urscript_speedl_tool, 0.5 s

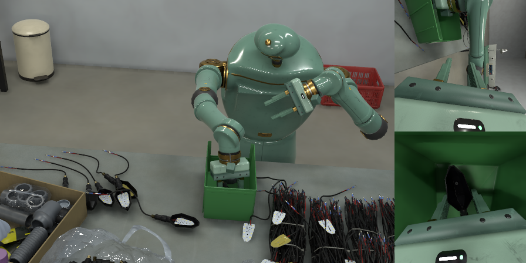R 149 1092 1294, 8 96 -27, -98 2 -21, 51. L 276 900 1509, -88 46 -15, -48 -79 38, 40. Camera 1875, 2 55 84, 100 -4 0

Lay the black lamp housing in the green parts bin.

speedl(in_tool([0.001, -0.002, -0.001, 0.00, 0.00, 0.00]), a=5) # right
rq_move(98) # right
speedl(in_tool([0.000, 0.000, 0.000, 0.00, 0.00, 0.00]), a=5) # left
rq_move(163) # left
